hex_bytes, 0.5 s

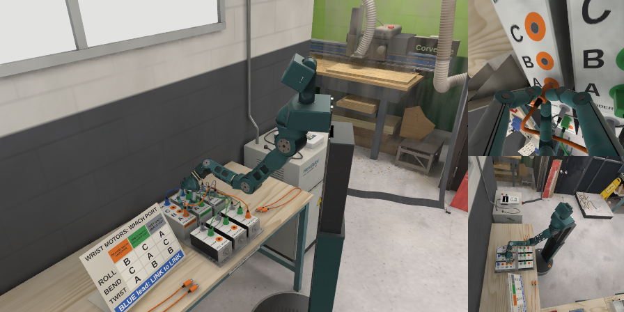R -269 1103 1475, -21 84 -51, 96 27 4, 12, tips 0 -17 152, 7 4 149, -16 9 152. Base. Camera 1252, -1 48 88, 100 2 0

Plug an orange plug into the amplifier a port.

80C80E81D800800800FEF7F380480080B8118077F37F37FF800800800
